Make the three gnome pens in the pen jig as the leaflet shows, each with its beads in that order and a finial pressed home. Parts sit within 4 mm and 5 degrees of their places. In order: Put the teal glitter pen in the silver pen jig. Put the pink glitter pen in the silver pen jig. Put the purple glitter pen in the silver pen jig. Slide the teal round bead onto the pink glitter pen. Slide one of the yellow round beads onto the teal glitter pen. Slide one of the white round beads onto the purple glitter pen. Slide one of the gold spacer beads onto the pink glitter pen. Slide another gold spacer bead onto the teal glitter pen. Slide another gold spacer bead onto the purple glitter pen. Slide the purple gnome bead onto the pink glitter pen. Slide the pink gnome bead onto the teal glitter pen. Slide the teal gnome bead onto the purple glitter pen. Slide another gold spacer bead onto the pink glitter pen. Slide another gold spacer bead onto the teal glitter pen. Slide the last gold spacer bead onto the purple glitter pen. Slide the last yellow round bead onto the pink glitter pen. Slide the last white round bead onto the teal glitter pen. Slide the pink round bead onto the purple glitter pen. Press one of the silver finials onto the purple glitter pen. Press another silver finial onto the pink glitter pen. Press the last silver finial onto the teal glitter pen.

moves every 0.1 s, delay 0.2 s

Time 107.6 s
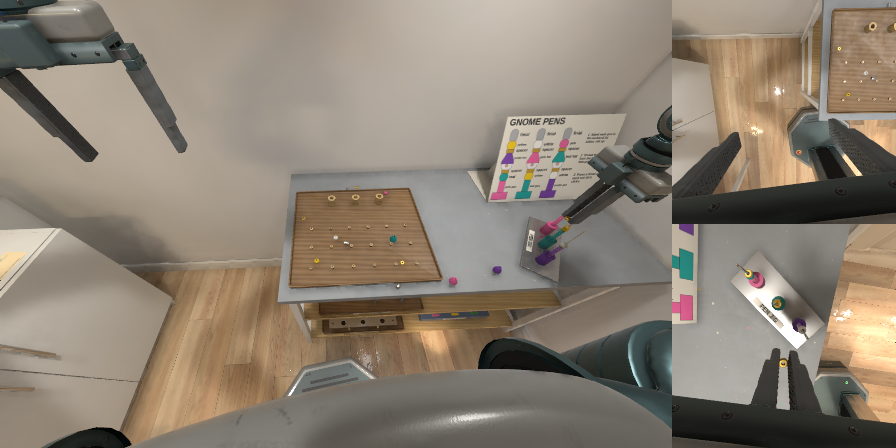C551 R655611338500600500506500400012e662548253 L416554329500600500598500518128e353517281

R509505492
hold
hold
R499499499
hold
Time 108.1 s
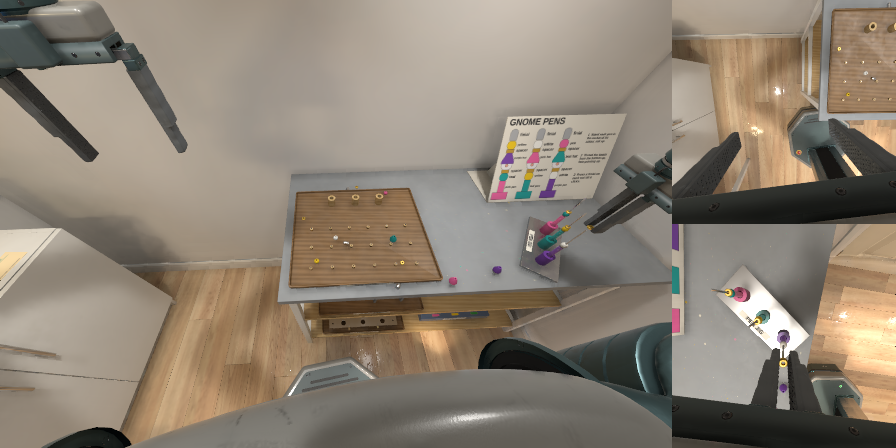C551 R660613334500600500506500400012e662549249 L416554330500600500598500518128e353517281

hold
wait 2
R498498499
hold
hold
R499499499
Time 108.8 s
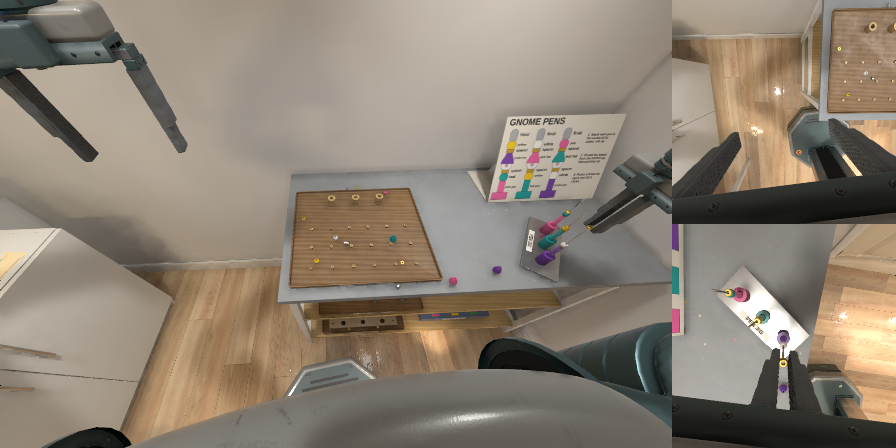C551 R660613334500600500506500400012e662549249 L416554329500600500598500518128e353517281

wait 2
R499500499
R500501499
R500503499
R499505499
R499507499
